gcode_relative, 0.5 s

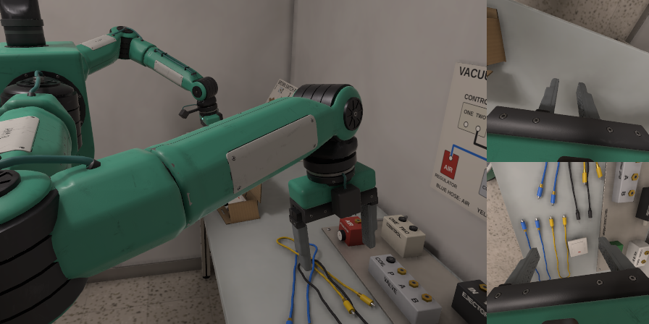R 441 -562 223, 15 -8 -99, 98 -12 16, 95. L 565 279 105, 14 -1 -99, 9 100 0, 29. Base. Camera 117 -922 541, 40 84 -36, 91 -42 1

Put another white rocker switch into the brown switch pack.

T1 G91 G1 X6.2 Y-105.6 Z-35.3 A1.8 B0.2 C-0.1 S95.1
T2 G91 G1 X0.0 Y-0.3 Z0.1
